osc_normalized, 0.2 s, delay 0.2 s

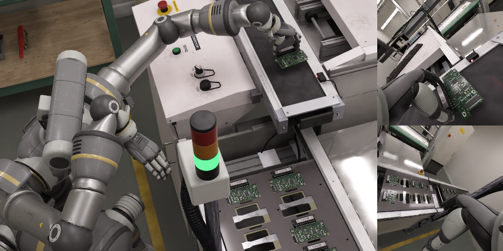R 487 34 1197, 0 0 -100, 100 0 0, 81, tips 13 -10 103, 18 89 104, 3 89 105, -11 90 102, -24 88 86. L 565 696 1064, 0 0 -100, -60 -80 0, 61, tips 13 -2 105, 20 -75 105, 5 -76 105, -8 -35 48, -18 -35 43. Camera 1089 -614 2405, -37 51 -77, 86 51 -8

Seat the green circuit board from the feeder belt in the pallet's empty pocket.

[0.000, 0.000, 0.000, 0.000, 0.000, 0.000, -1.00, 0.000, 0.000, 0.000, 0.000, 0.000, 0.000, 0.000, 0.000, 0.000, 0.000, 0.000, 0.000, 0.000, 0.000, 0.000, 0.125, -0.227, 0.034, 0.002, -0.001, -0.023, -0.15, 0.000, 0.000, 0.000, 0.000, 0.000, 0.000, 0.000, 0.000, 0.000, 0.000, 0.000, 0.000, 0.000, 0.000, 0.000]
